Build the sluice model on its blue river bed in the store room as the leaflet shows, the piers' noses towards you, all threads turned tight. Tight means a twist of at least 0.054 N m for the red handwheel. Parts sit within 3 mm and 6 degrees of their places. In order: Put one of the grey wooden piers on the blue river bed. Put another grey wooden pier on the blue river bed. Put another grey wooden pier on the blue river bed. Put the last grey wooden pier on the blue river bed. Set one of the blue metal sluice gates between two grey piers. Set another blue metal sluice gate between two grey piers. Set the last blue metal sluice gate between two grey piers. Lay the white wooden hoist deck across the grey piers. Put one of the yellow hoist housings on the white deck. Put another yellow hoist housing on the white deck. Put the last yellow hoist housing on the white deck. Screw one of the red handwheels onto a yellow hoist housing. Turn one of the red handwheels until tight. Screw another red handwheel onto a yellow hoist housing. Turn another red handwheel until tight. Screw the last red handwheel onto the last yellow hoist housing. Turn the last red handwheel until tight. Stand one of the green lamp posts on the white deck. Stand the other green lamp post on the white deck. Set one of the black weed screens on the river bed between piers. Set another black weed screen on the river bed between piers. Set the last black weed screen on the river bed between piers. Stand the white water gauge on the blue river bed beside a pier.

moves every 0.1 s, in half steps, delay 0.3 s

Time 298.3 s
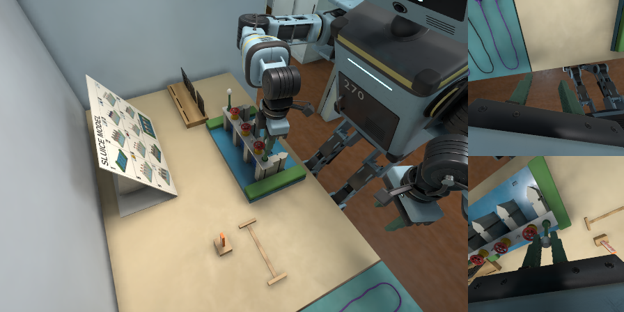C552 R527642368499600501519501402017e516594443 L589635308500600500495500600049e656598275

hold
R500502500
R500500500500500500516
hold
hold
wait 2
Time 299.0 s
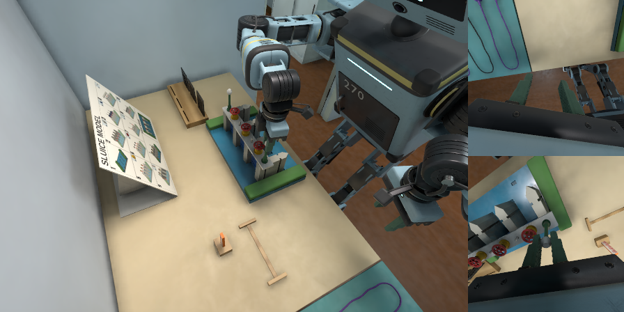C552 R527643368499600501519501402022e516595443 L589635308500600500495500600049e656598275

hold
R500484500
R500466500
R497446503500498500500e504462500
R494436511502496499500e503462507
R485444526500490500500e497470523
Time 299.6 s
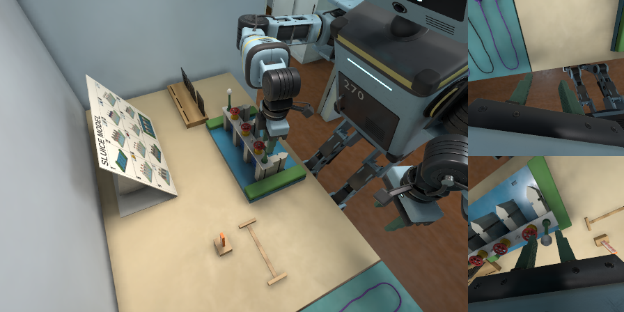C552 R527641368499600501519501402033e516594443 L589635308500600500495500600049e656598275

R472466542500482500500e488486544
R456484565500472500500
R445496580502466499503
R442500588502464499500e486492589
R441500591500462500495e491490595
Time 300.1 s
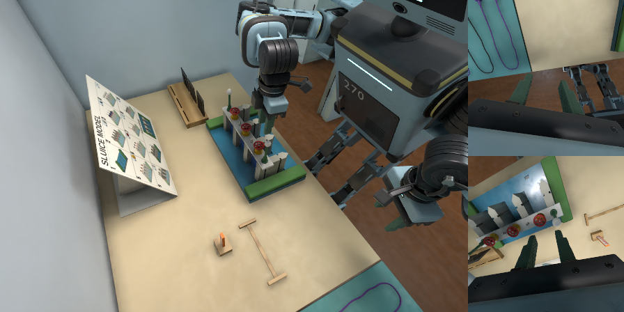C552 R523628375499600501529501404033e516586448 L589635308500600500495500600049e656598275

R439500591500460500500e495502589
R441502591502460499500e498514581
R441500591502462499500e503510579
R441502591502462499500
R439500591500462500500
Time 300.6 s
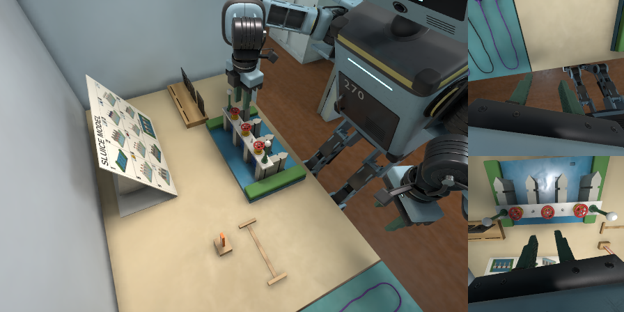C552 R507628400499600501562501421031e512587472 L589635308500600500495500600049e656598275

R439504591500460500500
R441502591502460499503
R440500589502462499500
R440500589500462500495
R441500591501460502500
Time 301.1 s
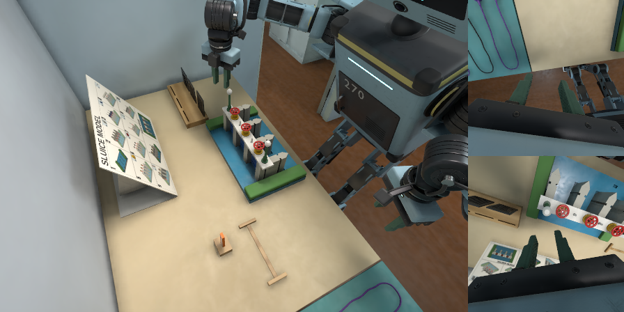C552 R490629425500600501586501449031e515590494 L589635308500600500495500600049e656598275

R441500591501460502500
R441502591500462500500
R441502591502462499500e514500529
R440502589503460501500e511494519
R441500591501460502503
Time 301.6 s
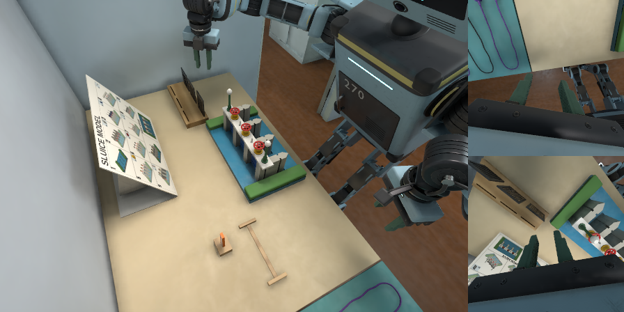C552 R474629450500600500599501484029e520593507 L589635308500600500495500600049e656598275

R441500591500460500500
R441504591500462500495
R444506583500462500500
R455518567501468502500
R465534550503476501500
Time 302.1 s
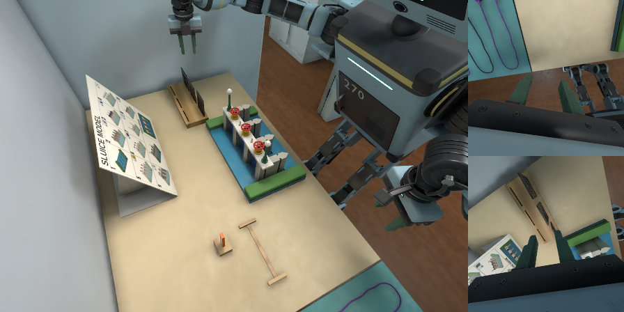C552 R458629476500600500598500521032e522593513 L589635308500600500495500600049e656598275

R477562532503486501500
R487584514501494502500
R494594507
R498590501
R499570498
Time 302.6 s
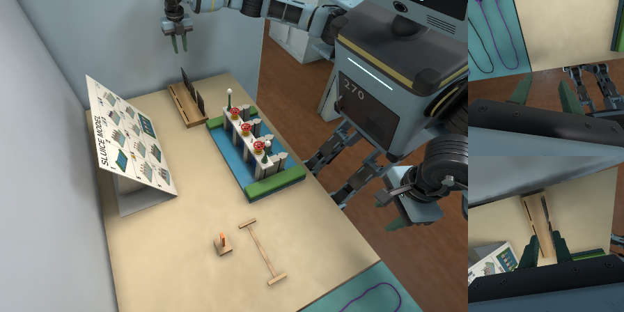C552 R448640491500600501591500542027e521595511 L589635308500600500495500600049e656598275

R499542498
R500520500
R500506500500498500500
hold
hold
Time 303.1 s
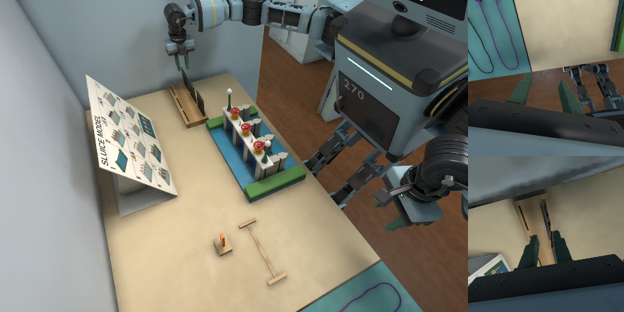C552 R448658491500600501591500542027e522603512 L589635308500600500495500600049e656598275

R503508501
R504518500
R504530500
R503536501499500498500
R501534502
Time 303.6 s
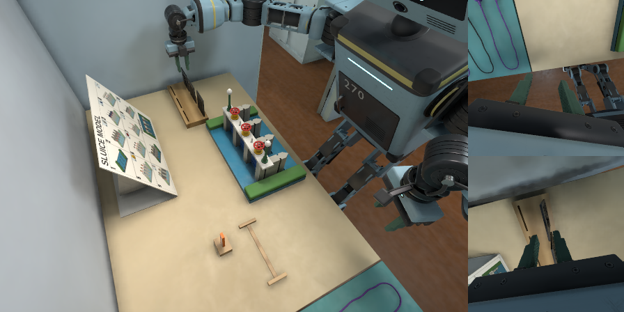C552 R448660491500600501590500543027e522604512 L589635308500600500495500600049e656598275

R500522500
R500510500
hold
R500500500
R500500500500500500473
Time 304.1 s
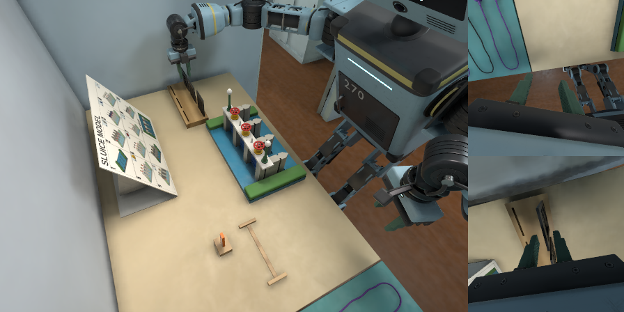C552 R449667491501600500590499543027e522607512 L589635308500600500495500600049e656598275

hold
hold
hold
hold
hold
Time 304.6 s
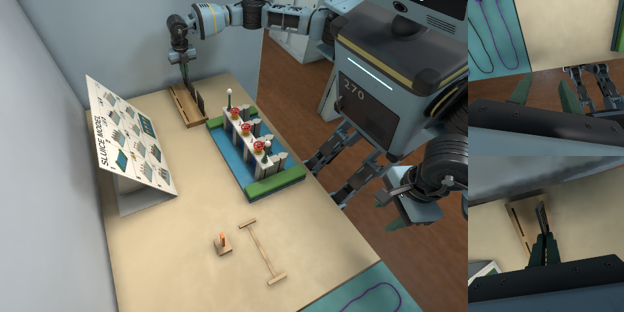C552 R449668491501600500590499543003e522607512 L589635308500600500495500600049e656598275

R497486499
R499470498499500503500
R499444498
R500422500e501466506
R500406500e501458502
R503400501
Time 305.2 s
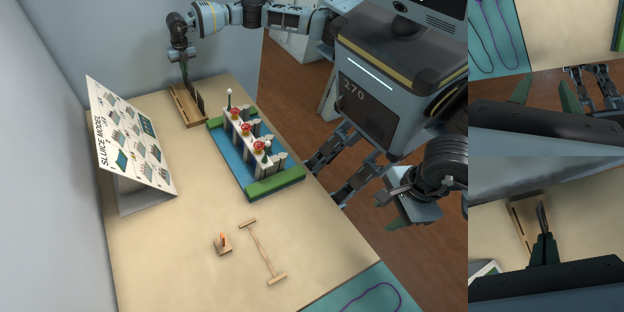C552 R449665491501600501590498543003e522606512 L589635308500600500495500600049e656598275

R510406493
R520420487
R540444476
R558468462
R573486451
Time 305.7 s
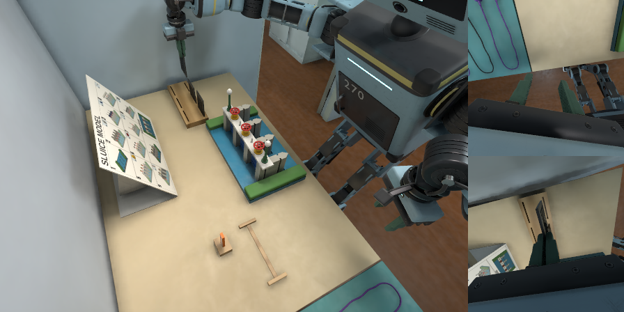C552 R450640491500600500590500543003e522596513 L589635308500600500495500600049e656598275

R582496443
R587502439
R585504435
R582504432
R580502429e500494500
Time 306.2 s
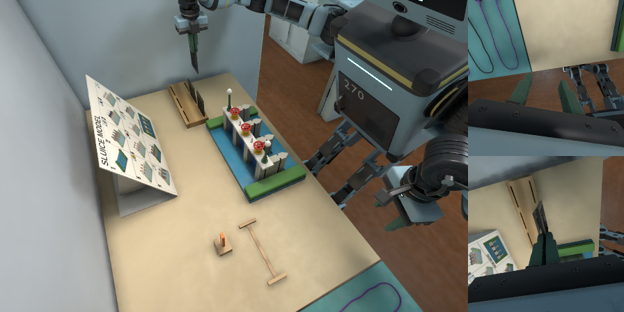C552 R466632480500600501590500543003e528596521 L589635308500600500495500600049e656598275

R579502425
R575502422
R573502421
R571504417
R567504417e472488455
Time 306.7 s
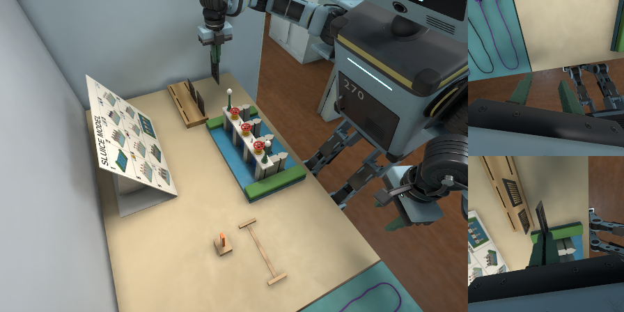C552 R489632461500600501590500543003e529595523 L589635308500600500495500600049e656598275

R566502415e470482445
R563500414
R558502416
R547506432
R533510451
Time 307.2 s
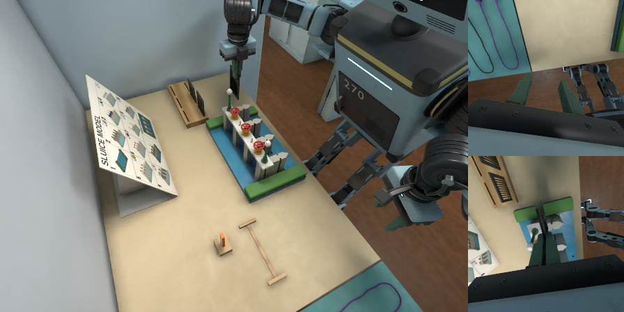C552 R508632438500600501590500543003e522593512 L589635308500600500495500600049e656598275

R519518472
R508524488
R503516497
hold
hold
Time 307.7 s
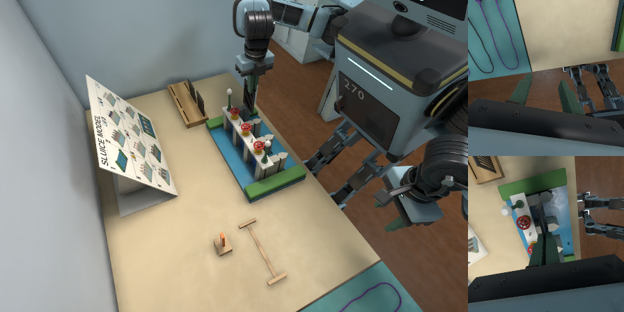C552 R519635422500600501590499543003e516592497 L589635308500600500495500600049e656598275

R499504498
R497510497
R497514497
R498512496498498501500
hold
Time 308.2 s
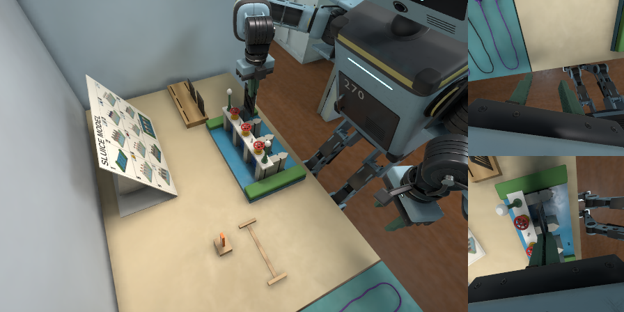C552 R519638421501600500590499543003e515594497 L589635308500600500495500600049e656598275

R500502500500500500500
hold
hold
R501500502
hold
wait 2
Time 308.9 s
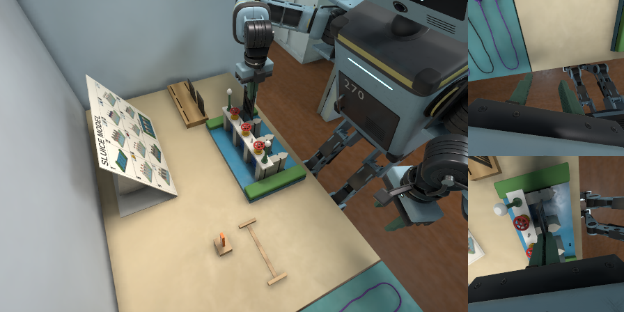C552 R519640421500600500590500544003e515595497 L589635308500600500495500600049e656598275

hold
R498504501
R498508501
R500508500
R500508500
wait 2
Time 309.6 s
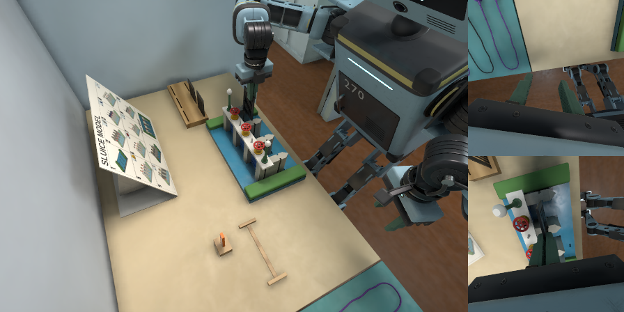C552 R519641421501600500590500544003e515595497 L589635308500600500495500600049e656598275

hold
R500510500
R500524500
R500540500e500514504
R500548500e500514500
